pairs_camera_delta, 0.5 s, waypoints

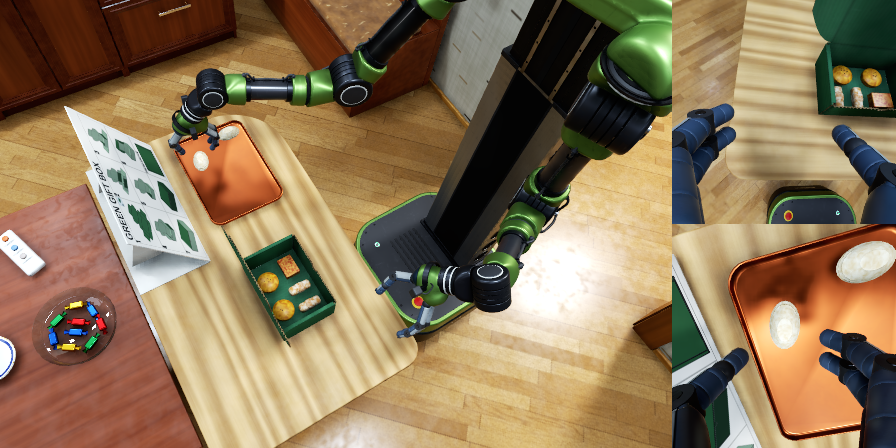R -386 -214 1465, -9 41 91, 93 -30 23, 64, tips 0 -41 145, 12 40 146, -12 40 147. L 127 192 1171, -64 56 52, -46 -83 32, 89, tips 0 54 146, 12 -53 147, -12 -52 147. Base. Camera 1319, 7 -46 -88

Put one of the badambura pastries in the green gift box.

R: position x=-7 y=+5 z=+24 rotation rx=+0.0 ry=+0.1 rz=+0.4 grip=+1 thumb thumb_x=+0 thumb_y=+0 thumb_z=+0 index index_x=+0 index_y=+0 index_z=+0 middle middle_x=+0 middle_y=+0 middle_z=+0 | L: position x=+0 y=+0 z=+0 grip=+1 thumb thumb_x=+0 thumb_y=+0 thumb_z=+0 index index_x=+0 index_y=+0 index_z=+0 middle middle_x=+0 middle_y=+0 middle_z=+0 | base forward=+0 left=+0 turn_left=+0.0
